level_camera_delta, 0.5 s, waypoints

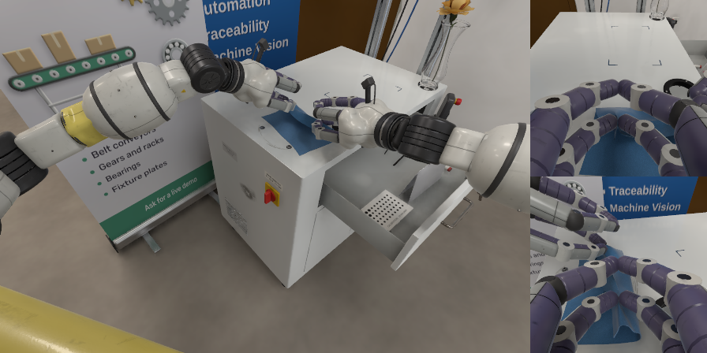R 176 467 728, -45 35 82, 88 0 48, 0, tips 29 -10 235, 29 9 236, -29 12 236, -29 -13 236. L 80 453 829, 68 49 55, 63 1 -78, 0, tips 29 9 235, 29 -10 236, -29 -14 236, -29 11 236. Camera 1401, 0 71 70, 100 0 0

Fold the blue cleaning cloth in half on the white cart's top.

R499500500500500501501t500515493i500476489m500476489r500524488 L499500498500501499500t500484492i500525488m500525488r500475488
